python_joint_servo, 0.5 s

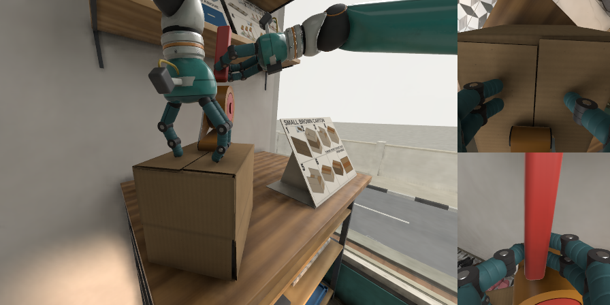R joints 76 64 -48 89 126 -35 60, 616 -93 389, 46 86 -23, 85 -50 -17, 15, tips 0 -16 144, 12 17 147, -12 16 146. L joints 139 25 -130 85 -35 48 115, 490 -21 216, 12 -8 -99, 46 89 -1, 65, tips 0 41 145, 12 -40 146, -12 -40 147. Torso joints 479. Base. Head -12 14. Camera 199 -19 284, 95 -20 -24, -21 -98 0
right.servo_j([1.328, 1.108, -0.838, 1.548, 2.205, -0.604, 1.051])
right.gripper.move(0.015)
right.move_thumb(0.000, -0.016, 0.144)
right.move_index(0.012, 0.017, 0.147)
right.move_middle(-0.012, 0.016, 0.146)
left.servo_j([2.429, 0.443, -2.263, 1.485, -0.617, 0.834, 2.007])
left.gripper.move(0.065)
left.move_thumb(0.000, 0.041, 0.145)
left.move_index(0.012, -0.040, 0.146)
left.move_middle(-0.012, -0.040, 0.147)
torso.move(0.479)
base.move(0.000, 0.000, 0.000)
head.move(-0.209, 0.246)

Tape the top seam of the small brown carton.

right.servo_j([1.380, 1.122, -0.852, 1.537, 2.187, -0.604, 0.998])
right.gripper.move(0.001)
right.move_thumb(0.000, 0.009, 0.131)
right.move_index(0.012, -0.006, 0.136)
right.move_middle(-0.012, -0.005, 0.137)
left.servo_j([2.435, 0.435, -2.271, 1.492, -0.624, 0.826, 2.017])
left.move_thumb(0.000, 0.042, 0.145)
left.move_index(0.012, -0.041, 0.147)
